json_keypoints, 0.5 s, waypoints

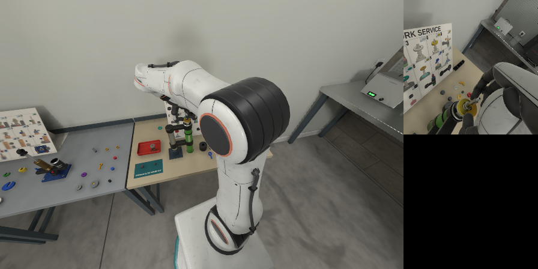R 540 -13 1045, 0 0 -100, 0 -100 0, 19, tips 24 38 155, 24 93 157, 9 63 95, -14 59 84, -31 58 76. Base. Head -23 48. Camera 14 126 1521, 62 -26 -74, -39 -92 0
{"arm": {"points": [539.8, -13.8, 1165.1, 540.1, 6.1, 1045.2, 540.1, -32.7, 1045.0], "thumb": [23.9, 37.9, 154.6], "index": [24.5, 93.3, 157.3], "middle": [9.2, 62.7, 94.9], "ring": [-13.9, 59.2, 83.8], "little": [-30.6, 57.9, 75.8]}, "base": [0.0, 0.0, 0.000], "head": [-0.398, 0.830]}

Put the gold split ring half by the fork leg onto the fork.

{"arm": {"points": [545.2, -14.2, 1164.3, 545.7, -2.0, 1044.3, 545.7, -25.7, 1044.3], "thumb": [24.3, 43.3, 153.2], "index": [25.2, 87.7, 155.0], "middle": [9.2, 63.2, 91.1], "ring": [-14.5, 60.3, 81.2], "little": [-30.6, 58.9, 73.8]}, "base": [0.1, -0.1, 0.000]}
